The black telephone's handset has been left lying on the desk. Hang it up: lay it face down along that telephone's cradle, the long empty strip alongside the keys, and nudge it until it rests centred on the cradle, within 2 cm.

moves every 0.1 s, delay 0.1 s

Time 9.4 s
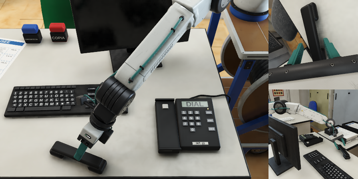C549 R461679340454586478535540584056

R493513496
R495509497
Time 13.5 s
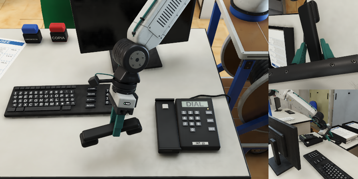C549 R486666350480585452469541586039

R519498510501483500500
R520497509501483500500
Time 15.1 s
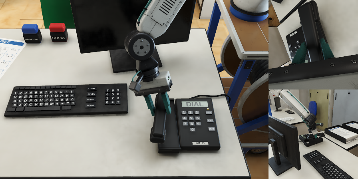C549 R523669368533586460409541513039

R513509508500490500500
R508506505500494499500
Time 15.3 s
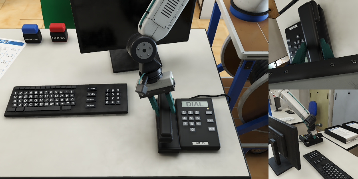C549 R526671370536586463409540506039

R504503502500497499500
hold
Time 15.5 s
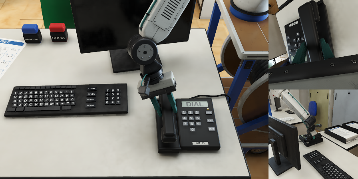C549 R528673371538586465409541501039

hold
R501504499
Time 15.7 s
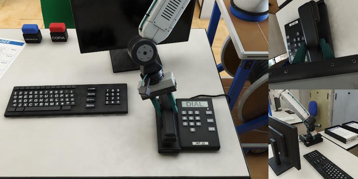C549 R528673371539585465409541500039

R502508499
R502511500
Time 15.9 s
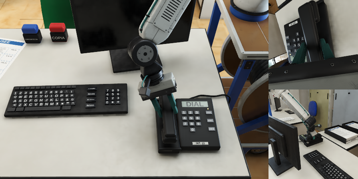C549 R529674371539586465409541500039

R501511501
R500510500
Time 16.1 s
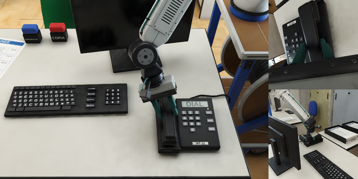C549 R529677371539586465409541500039

R500506500
R500503500
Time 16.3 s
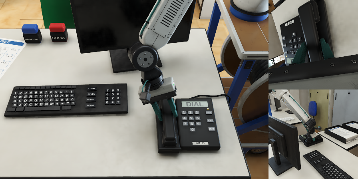C549 R529679371539585465409541500039

hold
hold
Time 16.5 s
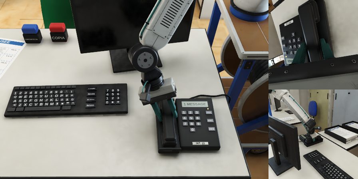C549 R529679371539586465409541500039

hold
R500500500500500500514
R500500500500500500511
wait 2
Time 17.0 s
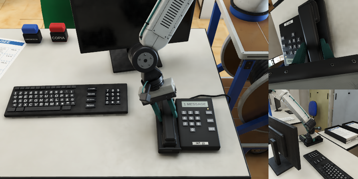C549 R529680371538586466409541501039

hold
hold
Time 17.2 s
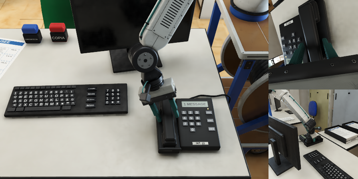C549 R529679371539586465409541500050

R499496501
R496491503
R493482506
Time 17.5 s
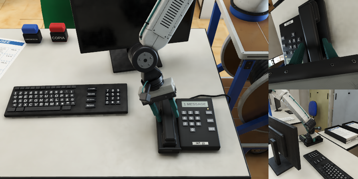C549 R529679371539586465409541500050

R491472509
R491464509500500500506
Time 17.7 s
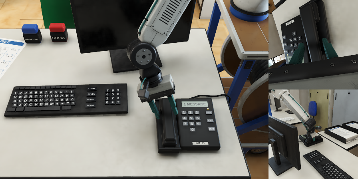C549 R528677372538586465409541500050

R491460508
R494462506
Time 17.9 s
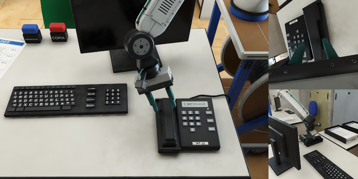C549 R525667374538586465409541500050

R496470504
R498482502
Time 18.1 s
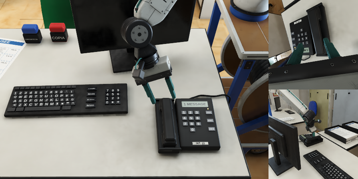C549 R524659376538586465409541500056

R499493500
hold
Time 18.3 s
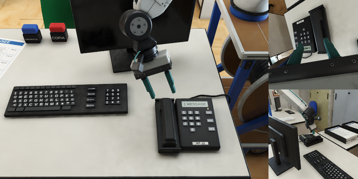C549 R523654376538586465409541500056

R501500500
hold
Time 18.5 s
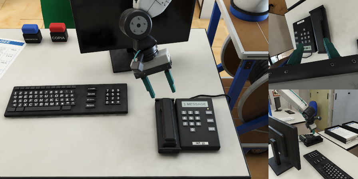C549 R523654376538586465409541500056

hold
hold
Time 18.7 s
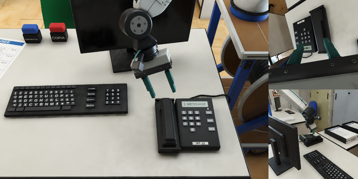C549 R523654376538586465409541500056

hold
hold
R500501500
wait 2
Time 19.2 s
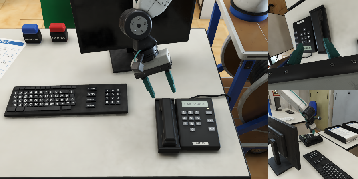C549 R523654376538586465409541500056

hold
hold
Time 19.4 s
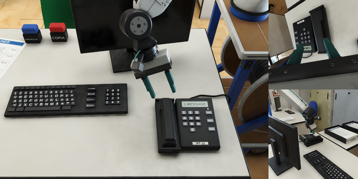C549 R523654376538586465409541500056

hold
hold
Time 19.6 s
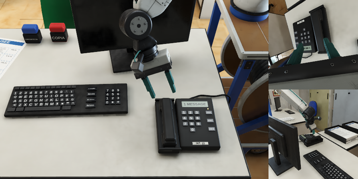C549 R523654376538586465409541500056

hold
hold
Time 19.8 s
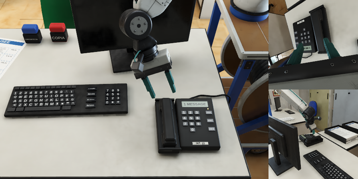C549 R523654376538586465409541500056

hold
hold
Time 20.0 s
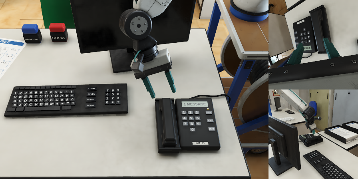C549 R523654376538586465409541500056

done
